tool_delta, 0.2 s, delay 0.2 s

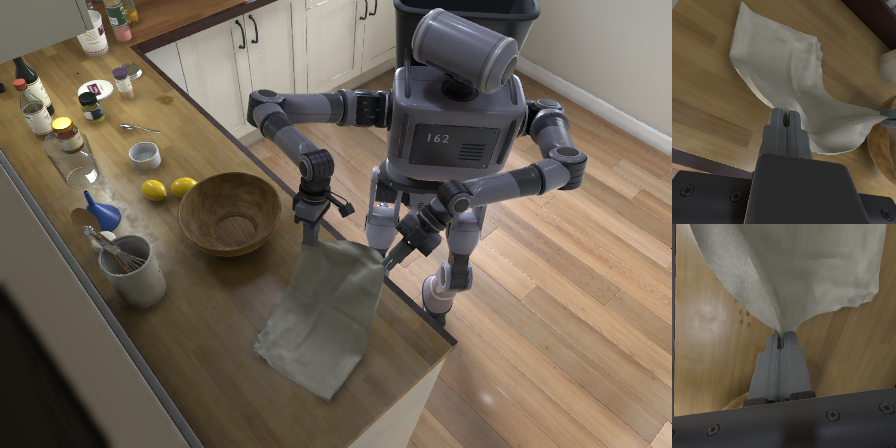R -37 993 748, -7 98 -21, -40 -22 -89, 4. L 146 983 675, -63 68 -37, -74 -38 56, 4. Camera 1193, 2 78 62, 100 -2 0

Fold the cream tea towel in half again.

R473543442488497472496 L525558460485504470501
